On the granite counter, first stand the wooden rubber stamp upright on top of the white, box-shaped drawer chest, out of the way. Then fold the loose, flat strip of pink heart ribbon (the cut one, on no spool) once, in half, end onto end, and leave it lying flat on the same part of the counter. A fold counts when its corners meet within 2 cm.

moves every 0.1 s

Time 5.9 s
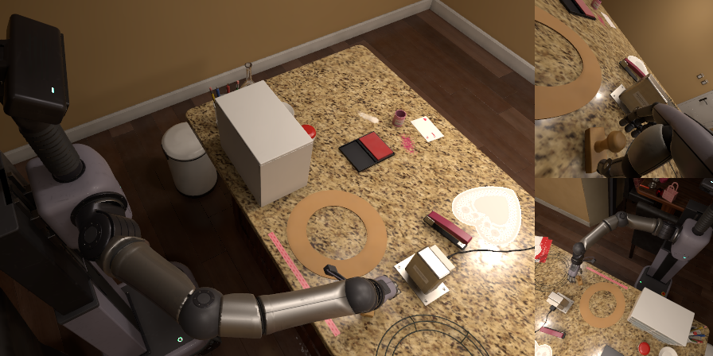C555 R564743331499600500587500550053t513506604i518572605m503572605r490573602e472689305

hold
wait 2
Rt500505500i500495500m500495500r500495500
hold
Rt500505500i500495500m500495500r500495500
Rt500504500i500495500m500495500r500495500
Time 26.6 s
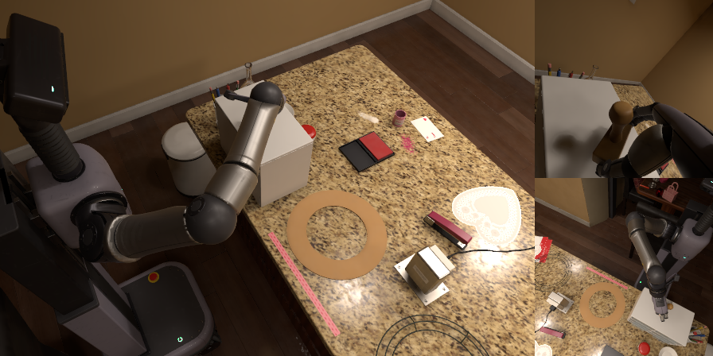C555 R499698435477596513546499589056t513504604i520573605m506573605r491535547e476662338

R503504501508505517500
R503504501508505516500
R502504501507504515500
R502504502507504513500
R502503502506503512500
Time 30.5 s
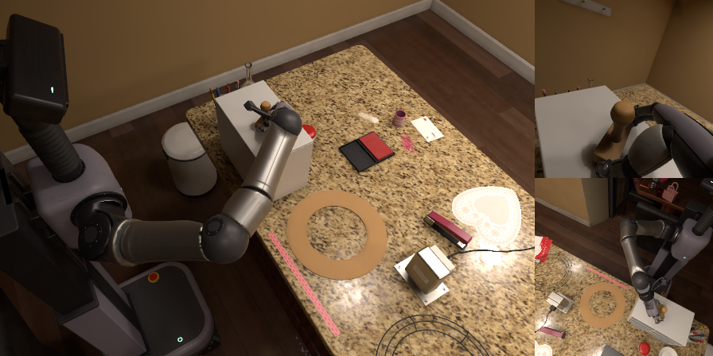C555 R500704436451582531554500584056t513505604i521573605m505574605r491536546e481673334

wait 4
R498500501t501515499i499492500m500493499
Rt500503500i500499500m500499500
Rt500499500i500501500m500501500
Rt500498500i500503500m500503500
Rt500497500i500504500m500503500
Rt500495500i500506500m500506500r500499501
Rt500488499i500510500m500516500r500499504
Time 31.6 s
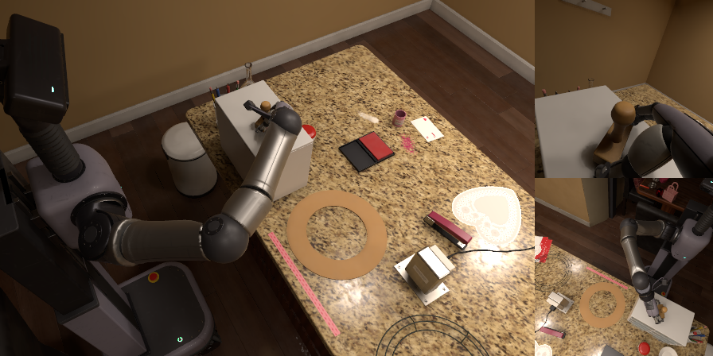C555 R500704436451582530554500584066t512500604i521579605m505578605r491536547e481673334

Rm500517499r500499504
Ri499506500m499514499r500499505
Ri499503500m500502500r500499504
Rm500496501r500499504
Ri500501500
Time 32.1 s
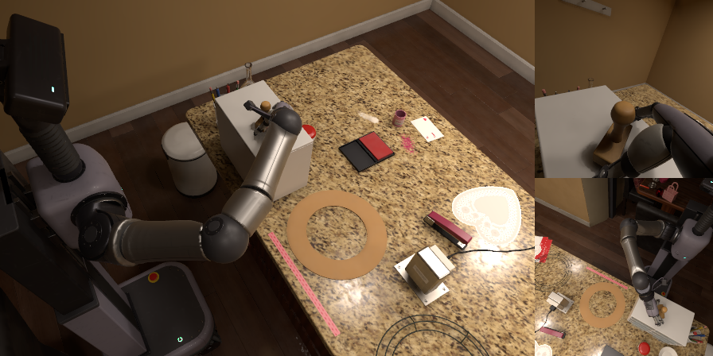C555 R500704436451582530554500584080t512489603i520588605m505593605r491534554e481673334

Rm500497500r500500502
Rr500500501
hold
hold
R503492498
R507486496
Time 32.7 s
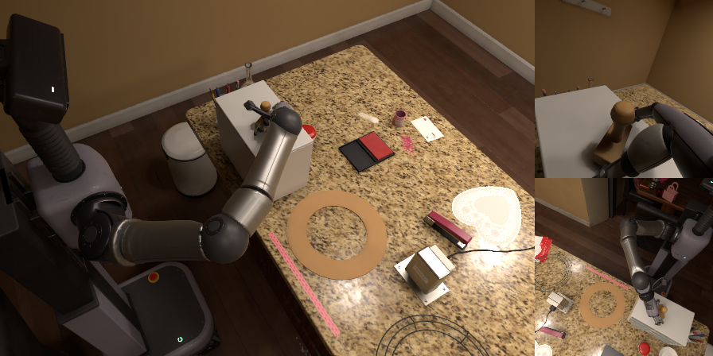C555 R500704436451582530554500584080t512489603i520588605m505590605r491534555e481673334

R511478493
R512475491
R514470490499501499500
R516466490498503498500
R517465489498505497500
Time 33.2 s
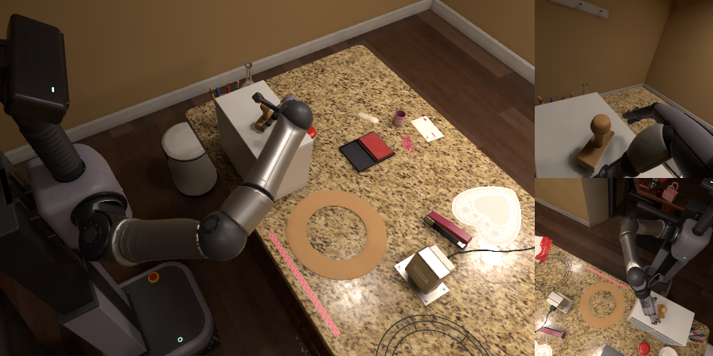C555 R505695432452582530554501584080t512489603i520588605m505590605r491534555e479670335

R517468486497507496500
R516476481495510494500
R514484476493512493500
R511489471492515492500e489488480
R510492467492516492500
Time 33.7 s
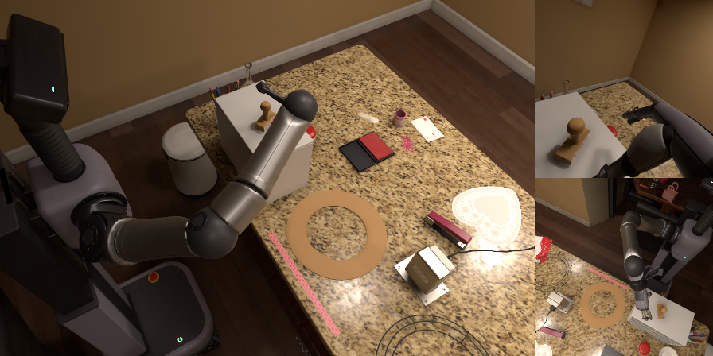C555 R513684424463588530566502575080t512489603i520588605m505590605r491534555e476664332

R509493464491517492500
R509495461490517491500
R509495460490518491500
R509497460490519491500
R508498462491520493500
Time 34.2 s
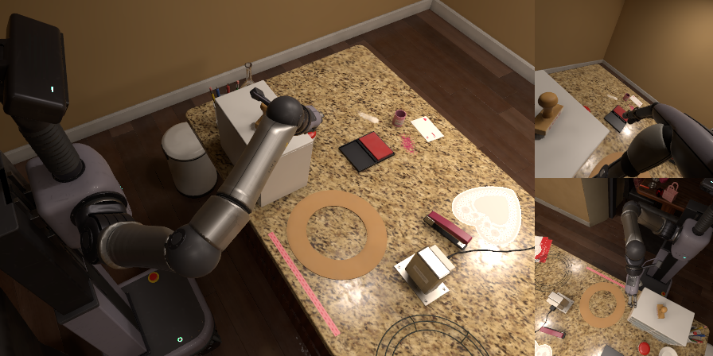C555 R518682407481595525583501556080t512489603i520588605m505590605r491534555e469660321

R506501463491521495500
R504504464492522498500e488498484
R504507464492522499500
R504511466493523500500
R504515466493523499500e495504487
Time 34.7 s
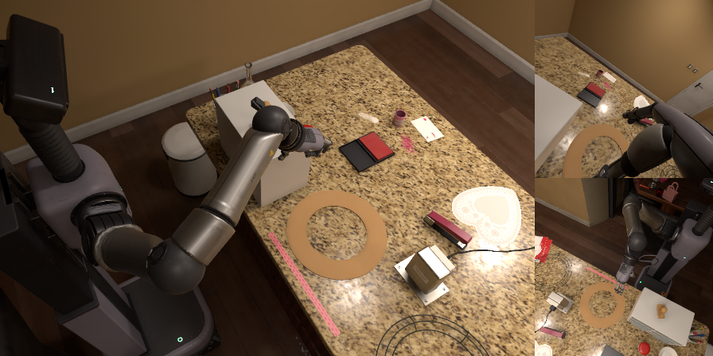C555 R520684393491598519595503531080t512489603i520588605m505590605r491534555e464659314

R503519466493524499500e500511485
R502521465493523499500e503518485
R501523465493523500500
R501524467493523500500e501514489
R500526469493523500500e503514491
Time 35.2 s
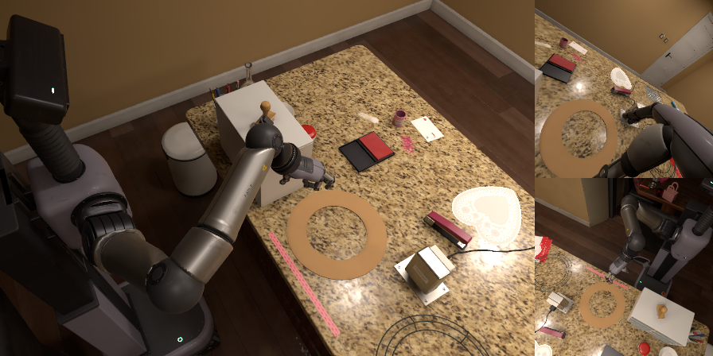C555 R522693377497599511600504495080t512489603i520588605m505590605r491534555e463664308

R499529472492523499500
R498529474493523499500e504512495
R498528475493523499500
R499527477494522500500
R500528479496521500500
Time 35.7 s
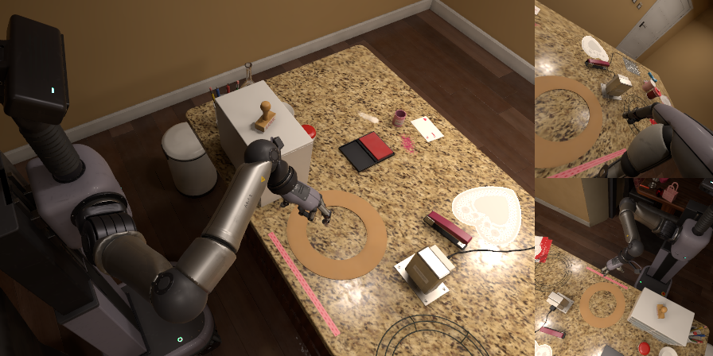C555 R521705365500600502593501462080t512489603i520588605m505590605r491534555e465668306

R501531480497520500500
R501534480499520500500
R501536480499519500500
R500537481500518500500
R500539482500518500500
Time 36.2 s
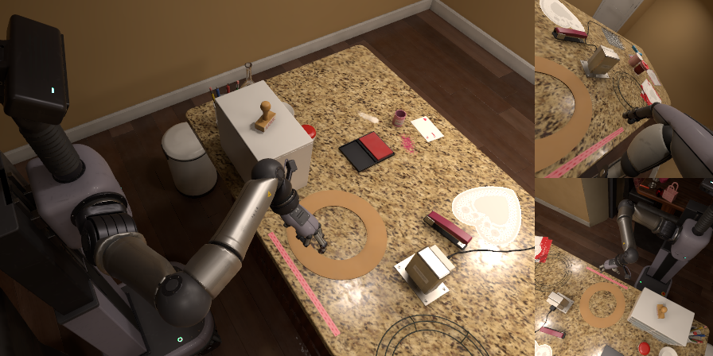C555 R522719357500600500579500438080t512489603i520588605m505590605r491534555e466672305

R500541483500517500500
R500541484500516500500
R501540486500515500500
R501537488499514500500
R501534490499513500500
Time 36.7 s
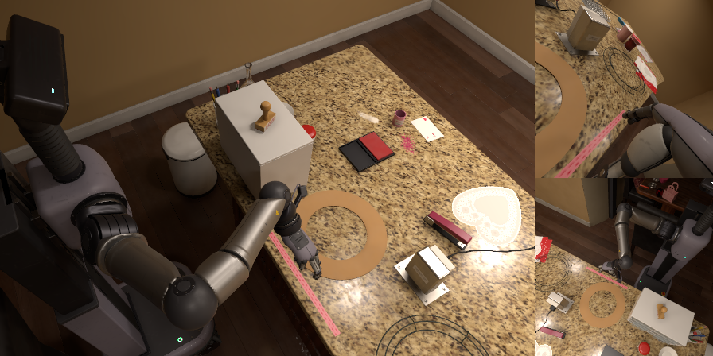C555 R522736350500600500562500422080t512489603i520588605m505590605r491534555e469676306

R500532492500512500500
R499530493500511500500
R499521495
hold
hold
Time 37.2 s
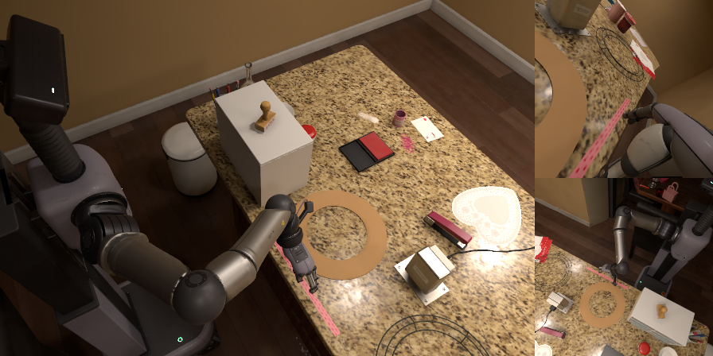C555 R523747348499600500551500414080t512489603i520588605m505590605r491534555e471678308

hold
hold
hold
hold
R500499501
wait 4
Ri499501499m500494500
Ri496501499m499472496
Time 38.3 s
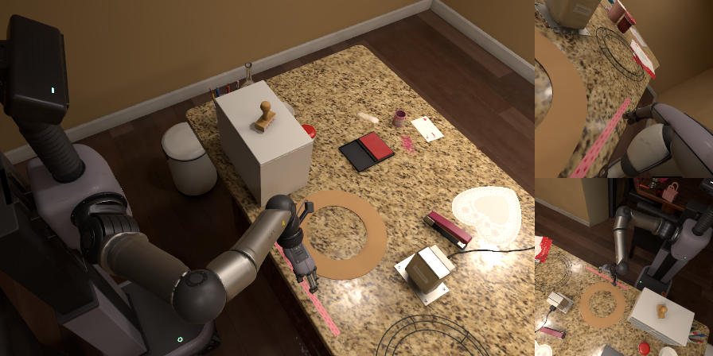C555 R523747348500600500551500414080t512489603i519587605m505585605r491534555e471678309

Ri494501499m499453478
Rm500458464
Ri497503499m501477467
Rm501493481
Ri499503499
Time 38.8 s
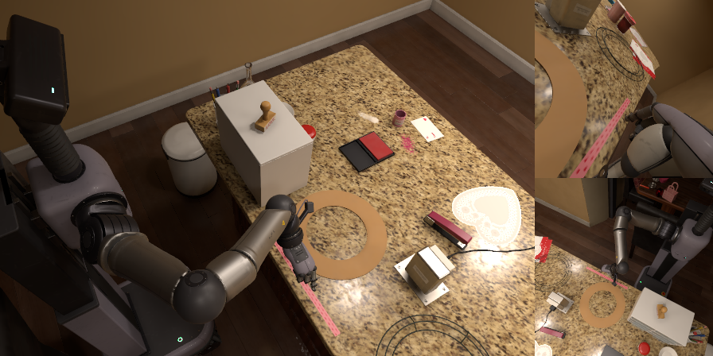C555 R523747348500600500551500414060t512489603i513588604m505537566r491534555e471678309

Rm500499495
Rt500504501i499496501
R499502501t500512501i500488501m500500498
R499506502t500513501
R499510502t500504501i500498501
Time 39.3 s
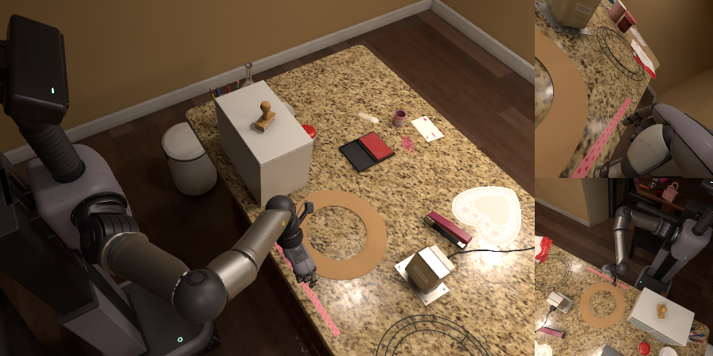C555 R523748348499600500551500414043t513501605i513577605m505536563r491534555e472678309

R498512502499500499500t500508501i500493501m500500498r500500499
R498513502t500500499i500500499m500500499r501500500
R498513502t500504500i500496500r500500499e505505503
R500512502t500506500i500495500m500500498r500500498
R500511501t500510500i500490500m500500497
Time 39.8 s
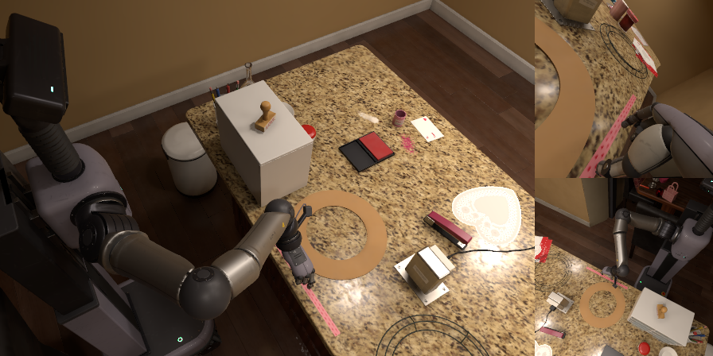C555 R523754348500600499551499414035t513507605i513572606m505536560r492534554e473679311

Rr500500498
Rt500496499i500504499m500500503r500500502
hold
hold
hold
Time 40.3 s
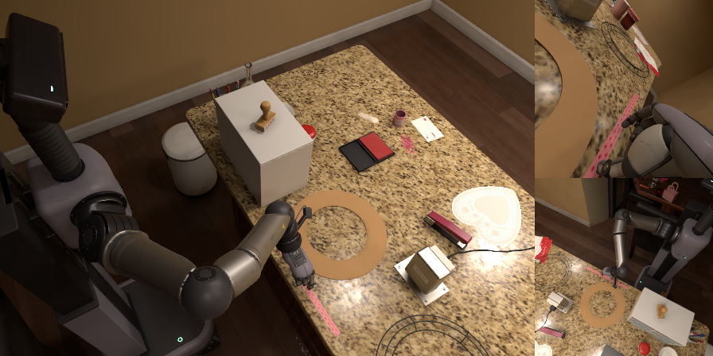C555 R523755348500600499551499414036t513505604i513573605m505536563r492534555e474679311

hold
R499500501
R499501501
R499502501
R499502500
R499503500
R499503500
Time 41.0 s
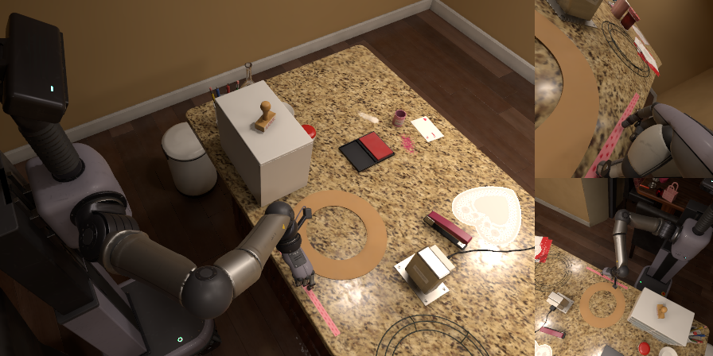C555 R523756348500600499551499414038t513505604i513574605m505536563r492534555e474680311

R499503501
R500502501
R500502501
R500502501
R499503500
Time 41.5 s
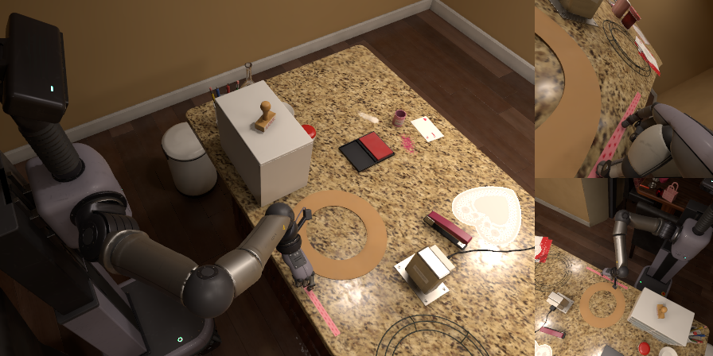C555 R523757348500600499551499414038t512505604i513574605m505536563r492534555e475680312

R499503500
hold
R499503500499501500500t500500501
hold
hold
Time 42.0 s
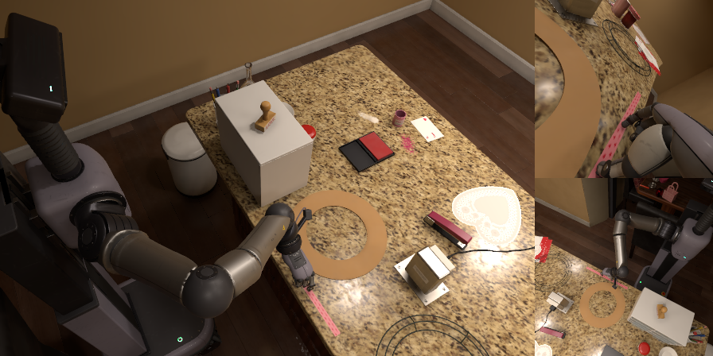C555 R523757348500600499551499414038t512505605i513574605m505536563r492534555e475680312

hold
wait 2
R499504500500500500500t501500500
hold
R499503500501500501500
hold
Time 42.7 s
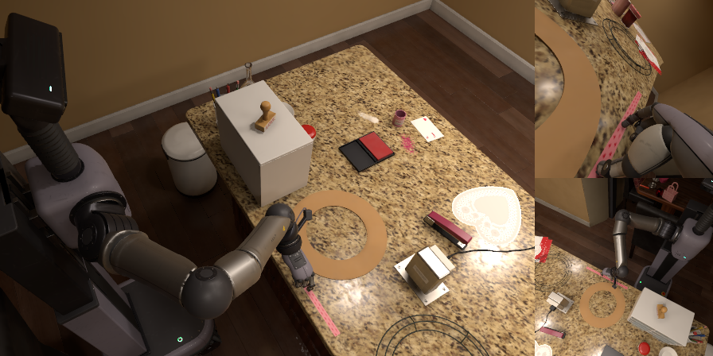C555 R523757348500600501551501414037t513505605i513574605m505536563r492534555e474680311

R499502500501500501500
R499503500
hold
hold
R500503500500500501500
hold
Rt499500500
R499503500
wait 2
Rt500502500i500497501
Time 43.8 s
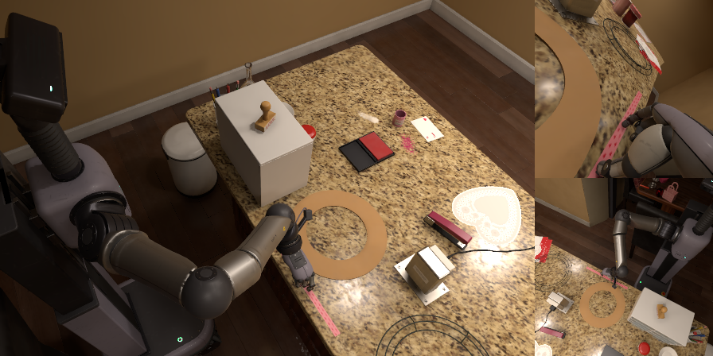C555 R523757348500600501551501414037t512505605i512574605m505536563r492534555e474680311

R499503500500500500500i500495501m500500499
R499503500499500500500t501506500i501491500m500500498r500500498
Rt500508500i501488500m500500497
Rm500500497r500500498
Rt501510499i501490499m500500497r500500498
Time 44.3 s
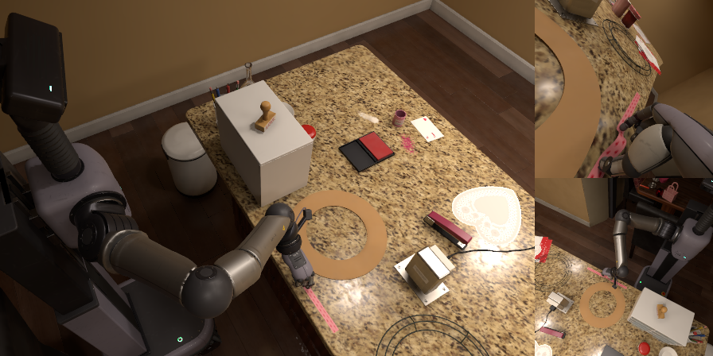C555 R523757348500600500551500414028t513510605i513566606m505536559r492534553e474680311

Rt500507499i500493499m500500497r500500498
Rr500500498
Rm500500498r500500498
Rr500501499
Rt500501500i500498500m500500501
Ri500499500r500500501
Rt500498500i500502500m500500503r500499503
Rt500496501i500505501m500500504r500499504
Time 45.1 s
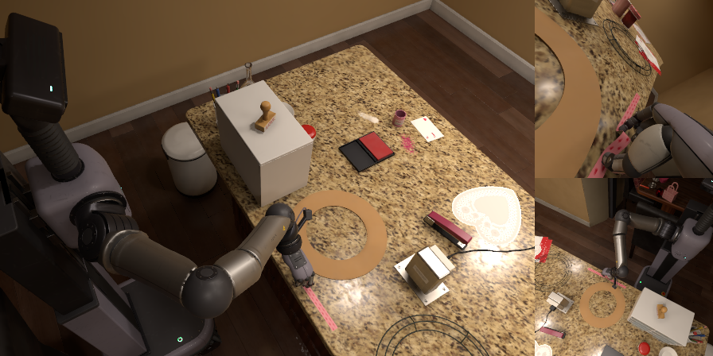C555 R523757348500600500551500414021t513515604i513561605m505536559r492534552e474680311

Ri500506501m500500504r500499504
Rt500495501i500507501m500500503
Rt500495500i500507500r500500501
Rt500495500i499507500
Ri499507500
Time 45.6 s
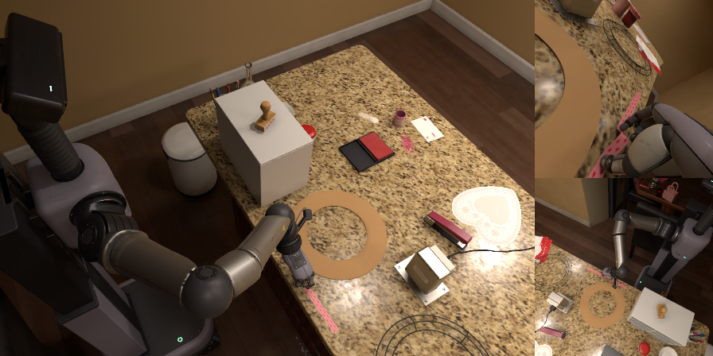C555 R523757348500600500551500414027t512512604i513567605m505536562r492533555e474680311

Rt500496500
Ri500505500
hold
Rt500502500i500499500
Rt501507500i501493500m500500499r500500499
Rt501512499i501488499m500500497r500500497
hold
Rt501510499i501490499m500500497
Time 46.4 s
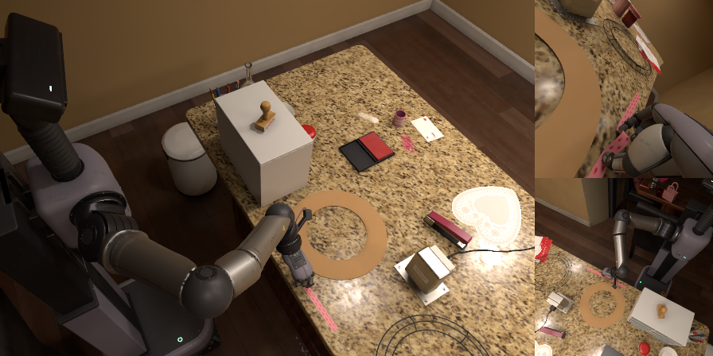C555 R523757348500600500551500414021t513516604i513562605m505536560r492534553e474680311

Rt500508499m500500497r500500498
Rt500505500i500498500r500500498
R500503499m500500497r500500498
Rt500502500i499501501m500501498r500501499
Rm500501500
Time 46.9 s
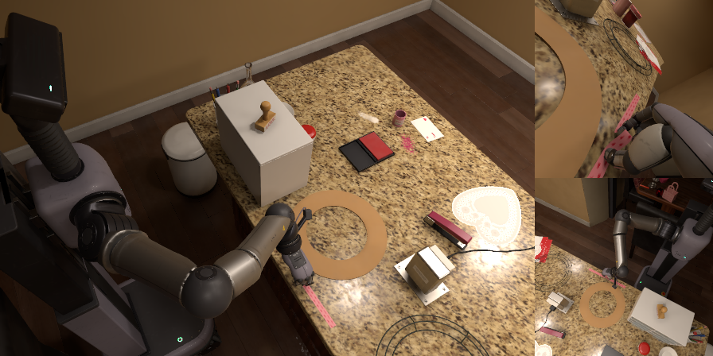C555 R523757349500600501551501414013t513521604i513556604m505536556r492534551e474680311

Rm500500502r500501501
Rm500500503r500500502
Rt500503500i500501500m500500503
Rt500508499i500496499m500500501
Rt501510498i501493498m500500498r500501498
Rr500500498
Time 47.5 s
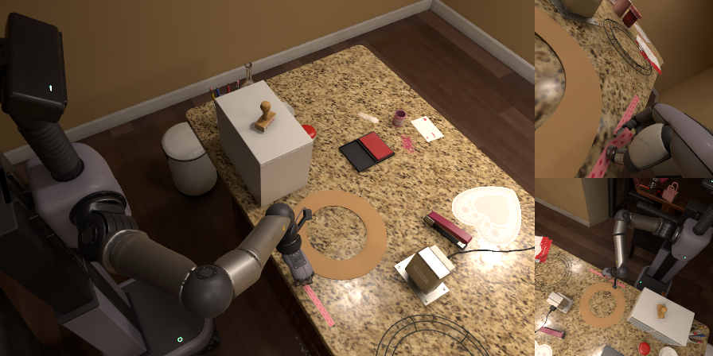C555 R523758349500600501551501414005t513526603i514551603m505537557r492535551e474680311

R500502499t501508498i501495499m500500497r500500498
Ri500498500r500500498
R500502500m500500498
R499502500t500503500i500498500m500501498r500501498
hold
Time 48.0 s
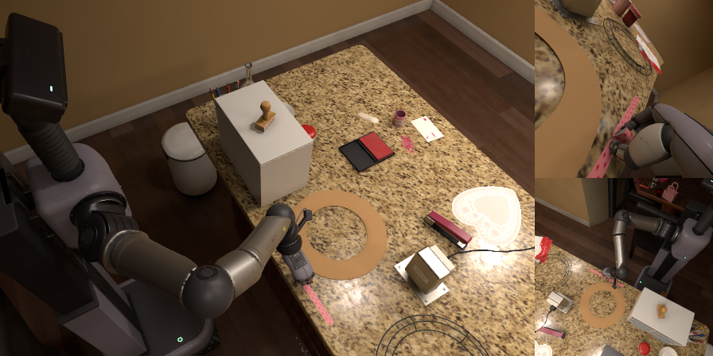C555 R523758348500600500551500414000t514532602i514547603m505537554r492535548e474680311

Rt500503500i500498500
R499503500i500498500r500501499
Rt500503500i500497500
Rt500503499
Rt500504499i501496499
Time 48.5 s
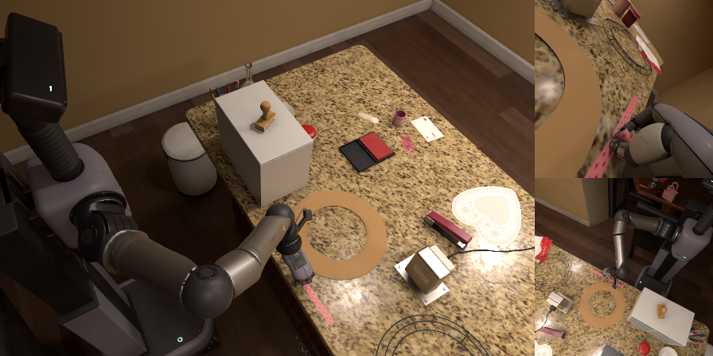C555 R523758348500600500551500414000t514533602i514546603m505538553r492536547e474680311

Rt500504499
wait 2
R499502501t500506498i501494498
R500500501t500510496i501490496
R500498500t500511496
R500495500i501489496
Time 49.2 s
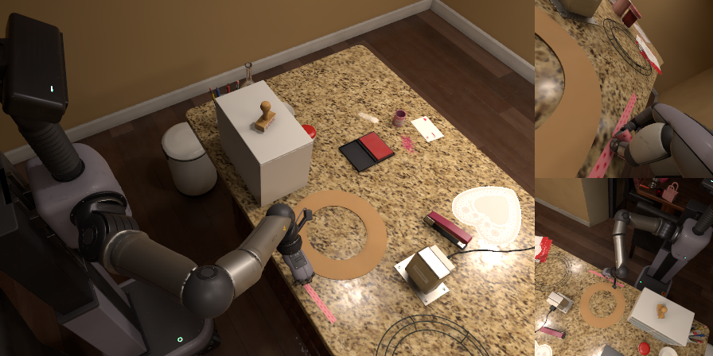C555 R523758348500600500551500414000t513534603i514546604m505538553r492536547e474680311

R499491500i502489496
R499488501t501511496
R499487501t501512495i502488495
R498487501
R497487502
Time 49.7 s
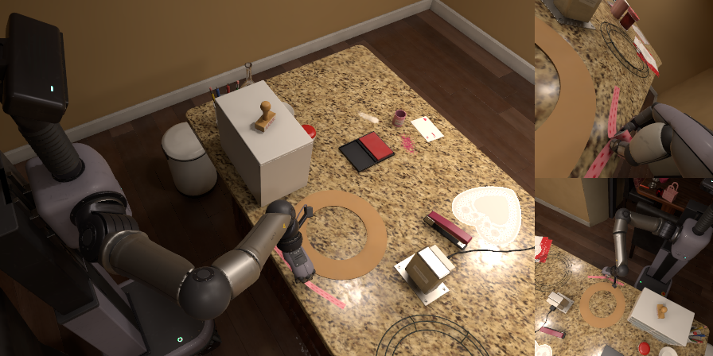C555 R523753348500600500551500414000t513534603i514545604m505538553r492536547e473679310

R497486503
R497484505
R497482506e497498499
R496481507
R496481507
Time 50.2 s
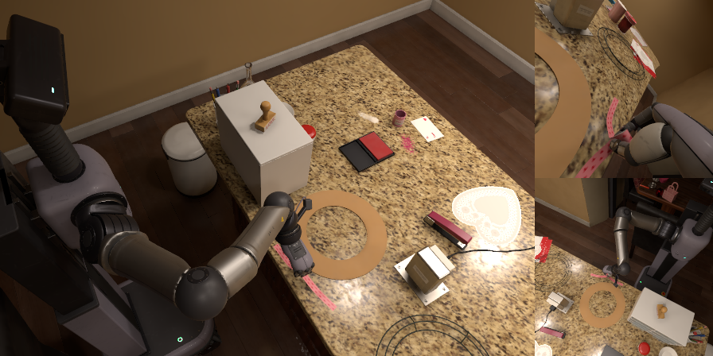C555 R522747350500600500551500414000t513534603i514545604m505538553r492536547e472677310

R496480507
R496480507
R496479508
R495479508501500501500
R494480509502500501500
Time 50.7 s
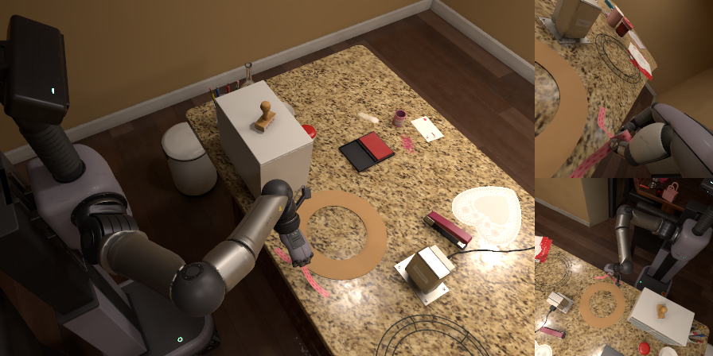C555 R521739353500600500551501414000t513534603i514545604m505538553r492536547e471674311

R493480510502500502500
R493480511502500501500
R492480511502500501500
R492481511502500501500
R491482512502500502500e499496501
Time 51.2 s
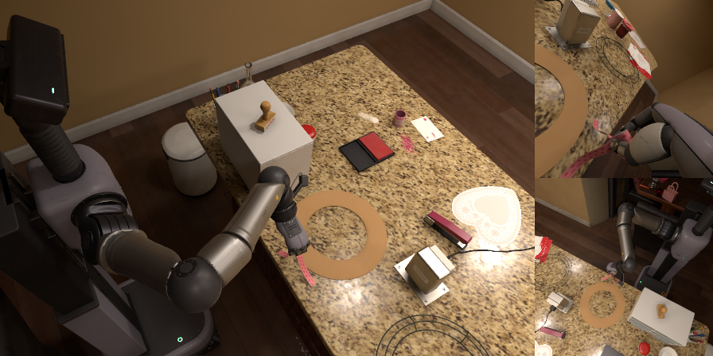C555 R518731357498600504551505414000t513534603i514545604m505538553r492536547e470671311

R491483512502500502500
R492484511
R493486511502500501500
R494487511
R494489511502500501500
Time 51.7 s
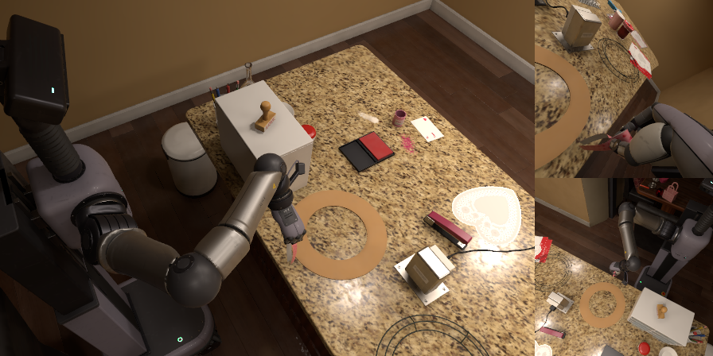C555 R515725362496600506551508414000t513534603i514545604m505538553r492536547e470669313

R495491510
R496493507
hold
hold
hold
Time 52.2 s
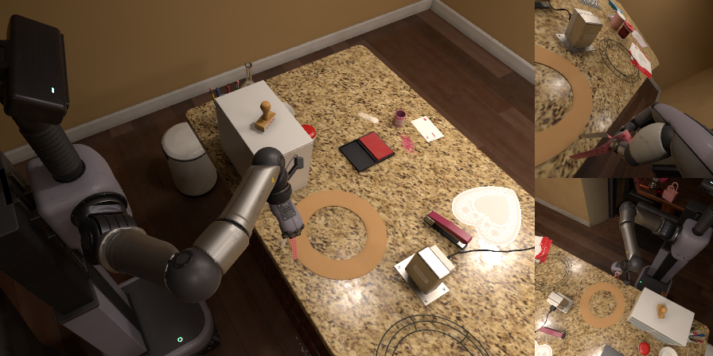C555 R514723364495600507551509414000t513534603i514545604m505538553r492536547e470667314

hold
hold
hold
hold
hold
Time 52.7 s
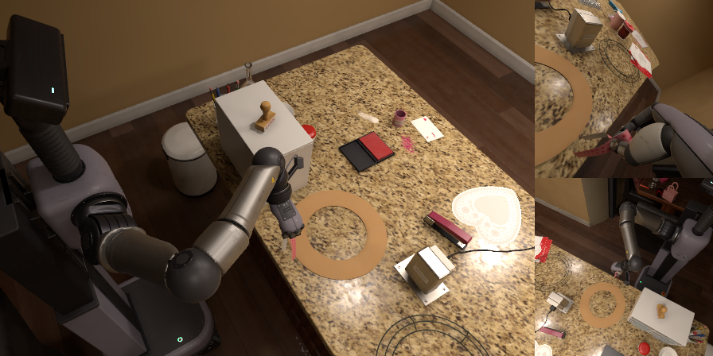C555 R514723364495600507551509414000t513534603i514545604m505538553r492536547e470667314

hold
hold
hold
hold
hold
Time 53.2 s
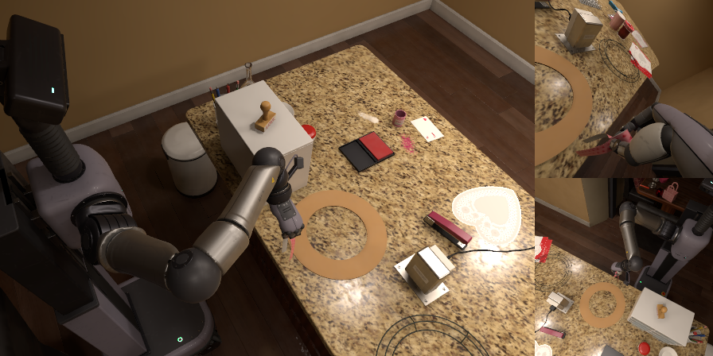C555 R514723364495600507551509414000t513534603i514545604m505538553r492536547e470667314

hold
hold
hold
hold
hold
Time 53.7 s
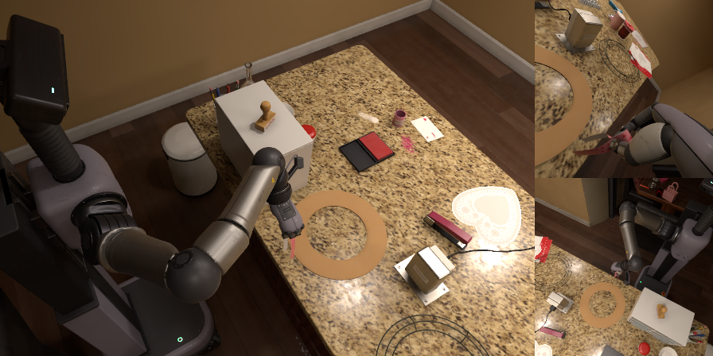C555 R514723364495600507551509414000t514534603i514545604m505538553r492536547e470667314

hold
hold
hold
hold
hold
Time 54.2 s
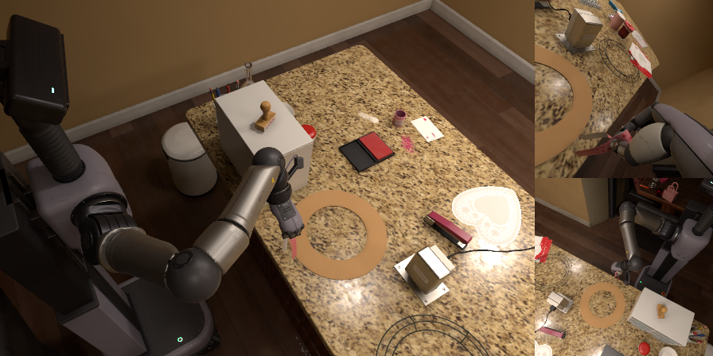C555 R514723364495600507551509414000t513534603i514545604m505538553r492536547e470667314

hold
hold
hold
hold
hold
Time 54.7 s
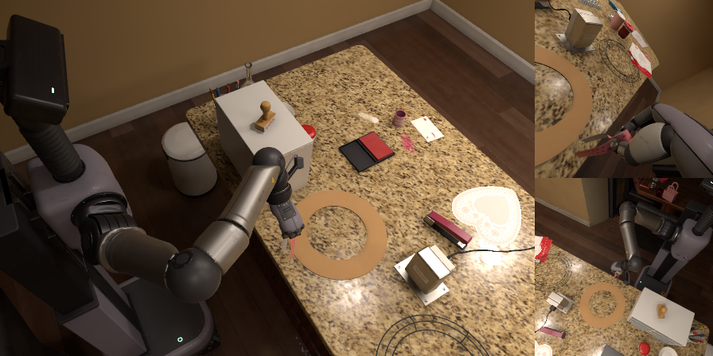C555 R514723364495600507551509414000t514534603i514545604m505538553r492536547e470667314

R500501498502500501500
R501502496504500502500
R503503493506500503500
R503503491507500504500t501513495
R504504489508500505500
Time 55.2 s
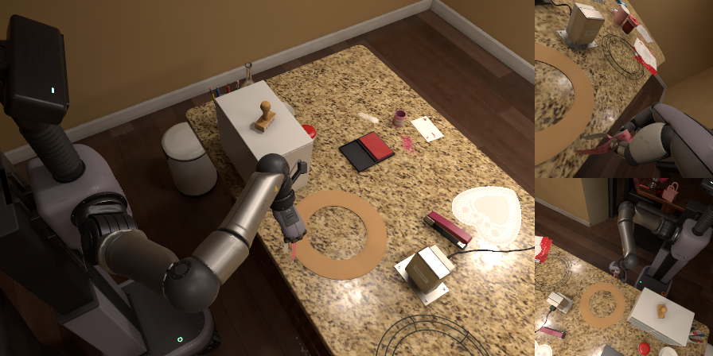C555 R515724362492599514550516415000t514534603i514545604m505538553r492536547e469670311

R504504489508500505500
R505505488509500505500
R505505487509500505500
R506506487508500505500
R506506487507500505500
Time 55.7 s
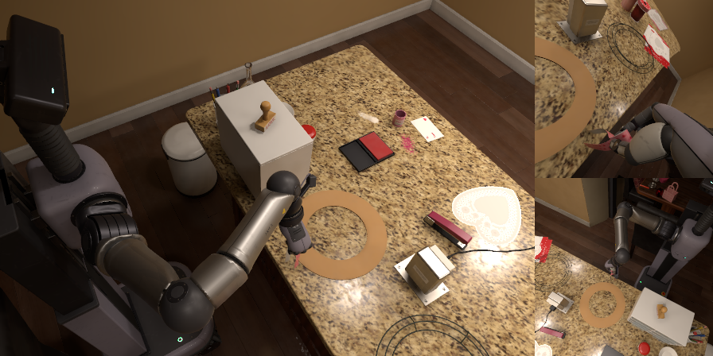C555 R517726357484595526549531418000t514534603i514545604m505538553r492536547e467676304

R506507487506500504500
R506508487505500503500
R507509487504500502500
R507509487504500503500
R507510487504500503500
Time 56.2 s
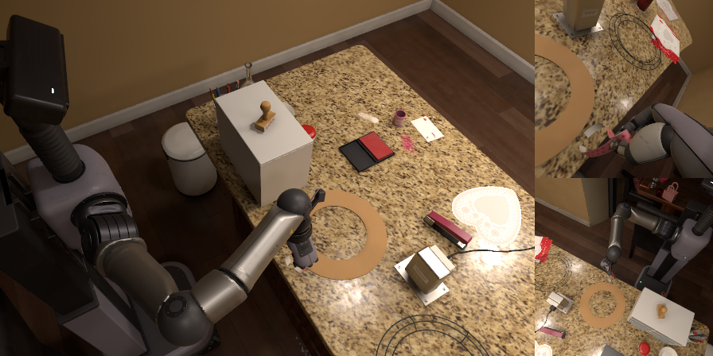C555 R520729351480592533547539421000t514534603i514545604m505538553r492536547e466680300

R506510487505500503500
R506510488505500502500
R506509488505500502500
R506509488504500502500
R505510489504500503500
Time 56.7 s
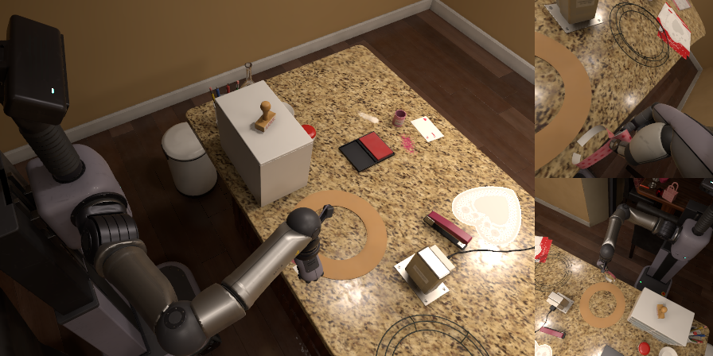C555 R522733347477589539546545423000t514534603i514545604m505538553r492536547e464685297

R505510490504500503500
R505509491
R505508492503500502500
R505507494503500502500
R504506495503500502500
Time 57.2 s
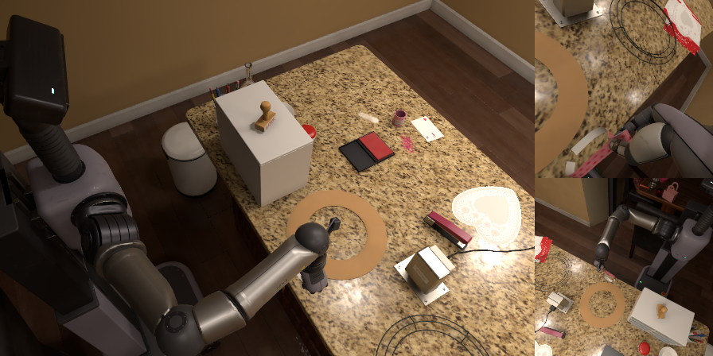C555 R525737342474586544544551426000t514534603i514545604m505538553r492536547e464687296

R503505496503500501500i502488495
hold
R500502499
hold
hold
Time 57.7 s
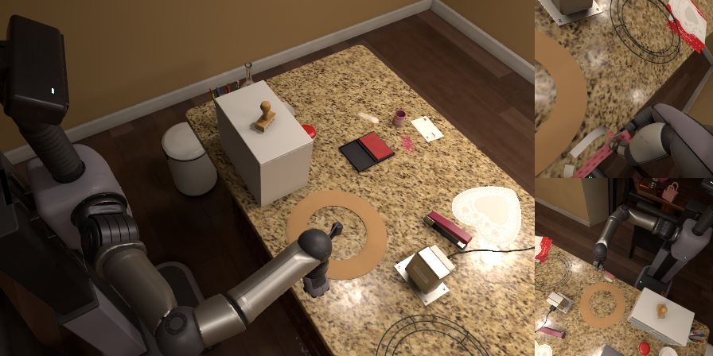C555 R525739341473585546544553427000t514534603i514545604m505538553r492536547e464688296

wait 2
R501499498
R502499495
R504499492499500500500
R504498491
R505497490498500499500
